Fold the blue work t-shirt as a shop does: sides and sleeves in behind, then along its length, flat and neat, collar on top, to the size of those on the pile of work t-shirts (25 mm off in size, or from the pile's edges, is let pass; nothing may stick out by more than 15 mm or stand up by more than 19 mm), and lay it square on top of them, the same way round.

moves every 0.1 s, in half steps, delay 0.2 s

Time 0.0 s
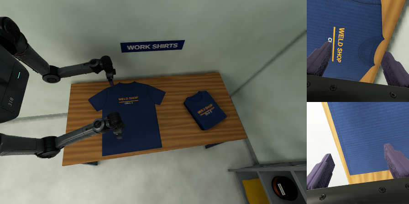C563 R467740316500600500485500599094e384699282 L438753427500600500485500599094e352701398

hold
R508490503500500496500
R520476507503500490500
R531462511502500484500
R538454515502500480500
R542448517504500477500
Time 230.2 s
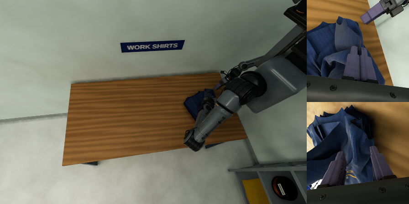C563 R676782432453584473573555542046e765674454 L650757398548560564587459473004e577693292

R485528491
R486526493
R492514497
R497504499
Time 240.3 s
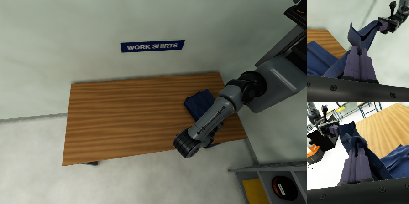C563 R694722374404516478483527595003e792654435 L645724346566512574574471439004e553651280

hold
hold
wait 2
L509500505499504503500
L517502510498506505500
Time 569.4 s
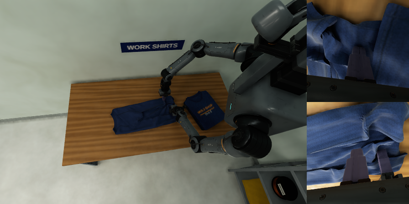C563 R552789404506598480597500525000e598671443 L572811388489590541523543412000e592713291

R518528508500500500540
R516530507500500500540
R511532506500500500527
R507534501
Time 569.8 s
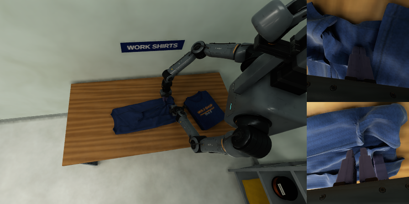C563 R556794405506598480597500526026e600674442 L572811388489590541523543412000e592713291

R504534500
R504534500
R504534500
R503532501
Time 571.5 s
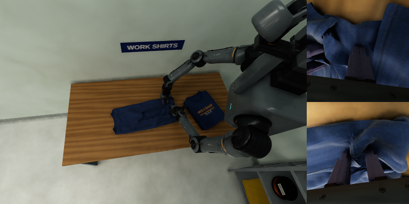C563 R558809406506598479597500526028e600683432 L572811388489590541523543412000e592713291

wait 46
R500500500500500500490
hold
hold
hold
hold
hold
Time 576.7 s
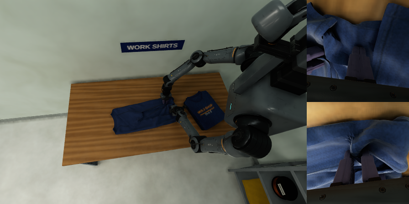C563 R558809406506598479597500526018e600683432 L572811388489590541523543412000e592713291

R500500500500500500491
hold
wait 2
R503500501500500500495
hold
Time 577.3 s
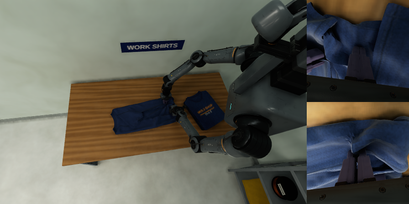C563 R558809406506598479597500526008e600683432 L572811388489590541523543412000e592713291

hold
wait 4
R500502500
R501502502
R503502501
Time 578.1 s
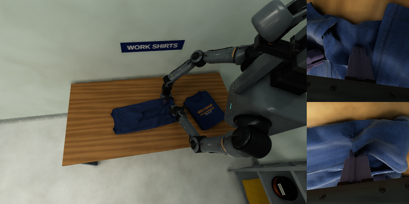C563 R558809406506598479597500526004e600683432 L572811388489590541523543412000e592713291

hold
hold
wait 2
R500492500
R497484499
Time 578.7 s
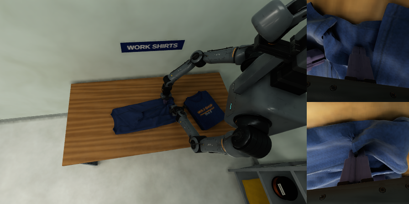C563 R558810406506598479597500526004e600683432 L572811388489590541523543412000e592713291

R494480500
R493476499
R493472499
R493472499500502500500e494478518
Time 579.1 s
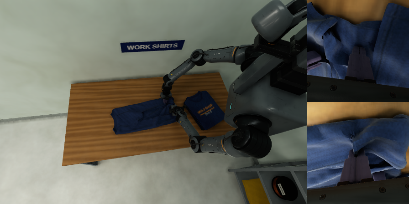C563 R557806406506598480597500526004e600680435 L572811388489590541523543412000e592713291

R493470499
R493470499
R493470499
R492470497
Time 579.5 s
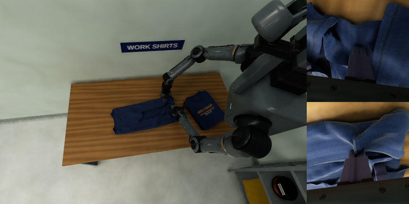C563 R556799405505598480597500525004e599676439 L572811388489590541523543412000e592713291

R491472499
R494476500
R497480499
R496482500
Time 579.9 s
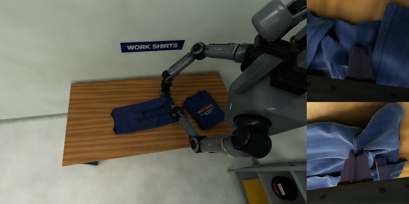C563 R554793405505598480597500525004e598673442 L572811388489590541523543412000e592713291

R497490499
hold
hold
hold
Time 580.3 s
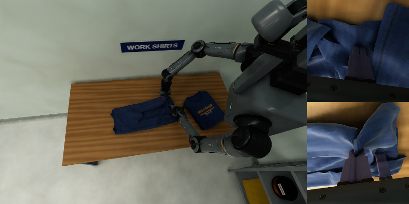C563 R553790405505598480597500525004e598671443 L572811388489590541523543412000e592713291

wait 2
R500496506
R498492512
R495490515
R495488515502500499500
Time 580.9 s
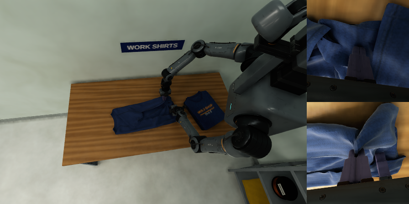C563 R553789406505598480597500525004e598671444 L572811388489590541523543412000e592713291

R495486519
R495486519
R496486521
R496486521
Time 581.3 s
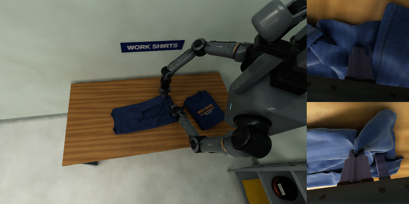C563 R552787410505598480597500525004e599668445 L572811388489590541523543412000e592713291

R495488519
R496488517
R495490515
R496492512
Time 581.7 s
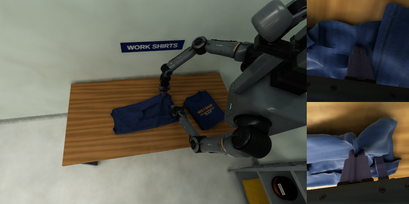C563 R551784414506598480597500525004e599666447 L572811388489590541523543413000e592713291

R499496507
R502498504
hold
hold
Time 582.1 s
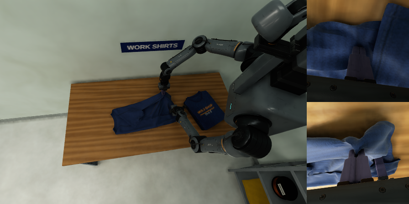C563 R550783416506598480597500525004e599666448 L572811388489590541523543413000e592713291

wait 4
R505500502
R510498504
R514498507
R516496508
R518496508
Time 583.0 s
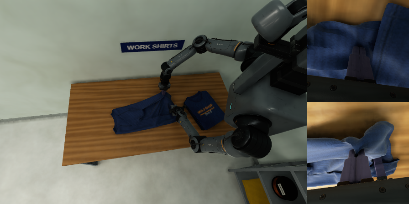C563 R552783416506598480597500525004e601665450 L572811388489590541523543413000e592713291

R518498508
R518498506
R516498508
R514496507
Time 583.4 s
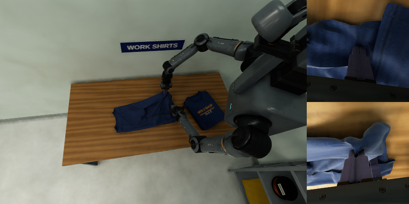C563 R555782418505598480597500525004e604664453 L572811388489590541523543412000e592713291

R511498506
R508498503
hold
hold
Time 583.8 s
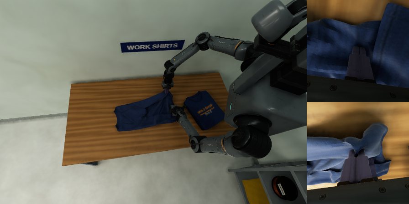C563 R558781419506598480597500525004e606664455 L572811388489590541523543412000e592713291

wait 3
L503510497
R501500502 L506508498
L510508498
L515508500
L522508502
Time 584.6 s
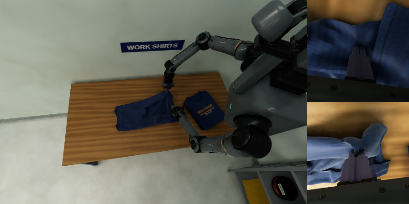C563 R558781419506598480597500525004e606664455 L572811388489590541523543413000e593713291

L526508500
L526508500
L524508501
L522508500
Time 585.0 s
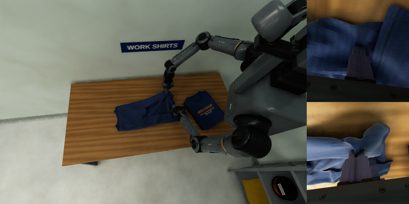C563 R558781419506598480597500525004e606664455 L575811389489590541523543413000e595713291

L517508499
L514508498
hold
hold
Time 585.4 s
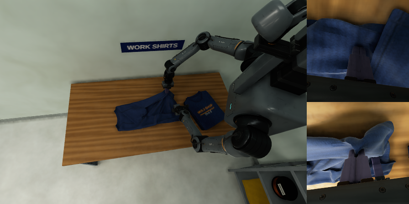C563 R558781419506598480597500525004e606664455 L578811390489590541523543413000e596713291

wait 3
R500500500
R497496499
R494490500498500501500
R491486499
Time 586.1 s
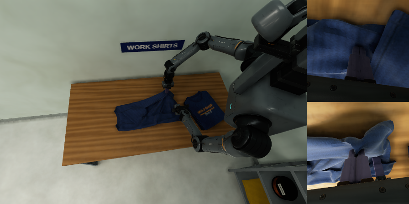C563 R558781419506598480597500525004e605664455 L578811390489590541523543413000e596713291

R489486500
R489484500
R489484500e491486499
R491486499e491486499
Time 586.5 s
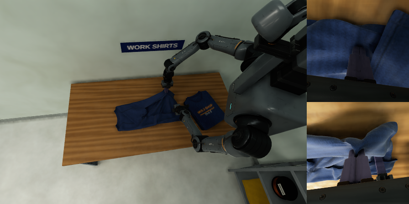C563 R555778419505598479597500525004e605662455 L579811390489590541523543413000e596713291

R493490499
R496494502
hold
hold
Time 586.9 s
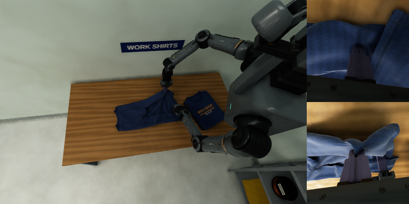C563 R554775419505598479597500525004e603660455 L579811390489590541523543413000e596713291

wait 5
R504506505 L507508495
R505512511 L509508496
R506516515501498502500 L512508497
R508516514 L513508499
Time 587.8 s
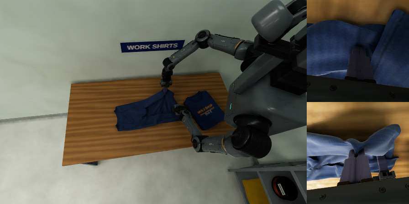C563 R554776420505598479597500525004e603661455 L579811390489590541523543413000e596713291

R512518513502500499500 L513508499
R511520511 L513508499
R511520506 L513508499
R513522505 L514508498
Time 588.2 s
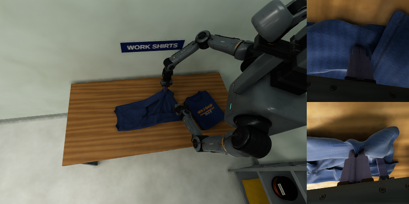C563 R555780423505598480597500526004e604663455 L580811391489590541523543413000e597713292

R513522501 L515508500
R514520497 L513508501
R514518492 L513508499
R516516491 L512508497
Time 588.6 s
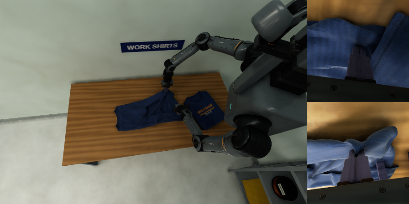C563 R557785423505598480597500526004e605665454 L582811391489590541523543413000e598713293

R513514490 L510508498
R511512491 L510508498
hold
R503502497
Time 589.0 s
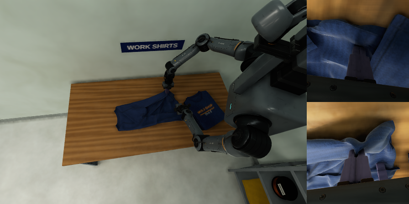C563 R560788422505598480597500526004e606667454 L583811392489590541523543413000e598713293

hold
hold
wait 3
R507500495500500496500 L507498495
R511500489501500493500 L508486493
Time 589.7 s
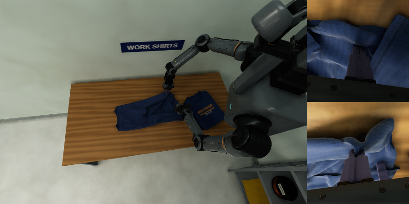C563 R560788421505598480597500526004e606667453 L583811392489590541523543413000e598713293

R511500485502500488500 L507476491
R512500482503500486500 L507470491
R513500479505500485500 L508470488
R516502481505500485500 L511472485
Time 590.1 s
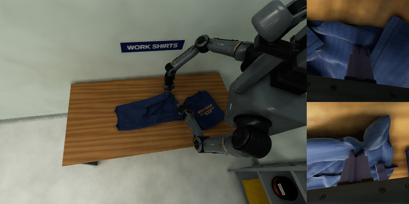C563 R562788418511598481596494526004e603668450 L585807390489591541523542412000e599714288

R515504479505500485500 L511472480e497502467
R514506477505500485500 L514474477e496502465
R512508478503500486500 L515476472
R513512479504500488500 L516478470
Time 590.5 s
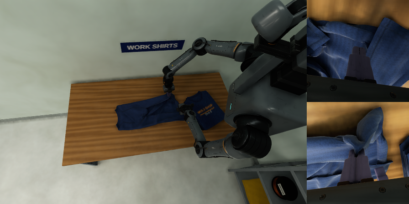C563 R566789414522596485595483525004e598670444 L587801387489591541523542412000e599715280

R514514481504500490500 L518482469
R511514480504500490500 L518486469
R510512483503500490500 L515490472
R505510487501500493500 L512492478
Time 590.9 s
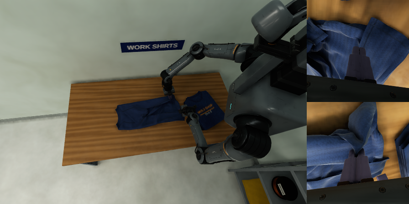C563 R568791409530595487593474524004e595673437 L591796380489591541523542412000e600714272

R504506494 L508496488
hold
L498500501
hold
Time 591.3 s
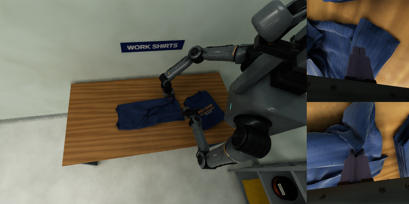C563 R570793407534593488592469524004e593675433 L593795376489591541523542412000e601714268

hold
hold
R500498500 L498500501499506503506
R498498501499500498500 L496498502500510504507
R499498503 L496496502500514506500
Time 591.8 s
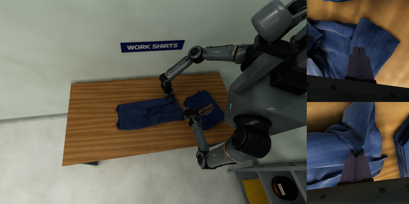C563 R570793407534593488592470524004e593675434 L593795376489591541522542412000e600714268

R500496500 L496494502499516509508
R499496503 L496496502499516509500
R499496503 L494496502499516509504e474496500
R499496503 L494494502500518511500
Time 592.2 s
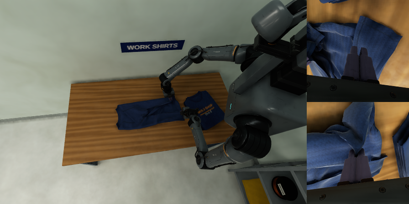C563 R570793407534593488592469524004e593674433 L592794376489590542510543410006e597714268

R499496503 L495494504500520511503
R499496503501500497500 L495496504500522511500
R499496503 L495496504500522511503
R498496501499500498500 L493496503500522511500
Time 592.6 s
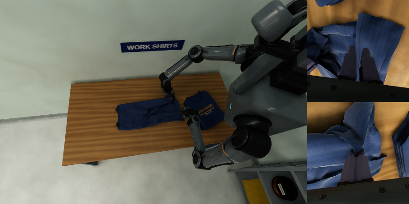C563 R569792408535593488592469524004e593674434 L591793377488589543494543410013e592713268

R501494502 L495496504501522513504
R499494503 L493498505501524513500
R499496503 L493498505501524513503
R498496501 L493498505499524513500
